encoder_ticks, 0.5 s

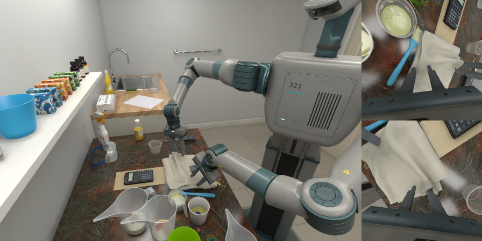R joints 96 124 -134 127 73 -62 3, 142 -533 839, -2 18 -98, 6 -98 -18, 41. L joints 64 -18 -107 91 66 -54 94, 270 -349 841, -20 -43 -88, -28 -84 47, 39. Torso joints 795. Camera 862 -38 1508, -73 -50 -46, -56 83 0
3144,3457,524,3497,2873,1341,2085,41,2781,1848,830,3079,2802,1433,3117,39,795

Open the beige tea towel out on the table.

3083,3554,663,3521,3020,1301,1852,54,2837,1869,873,3158,2825,1386,3153,45,797
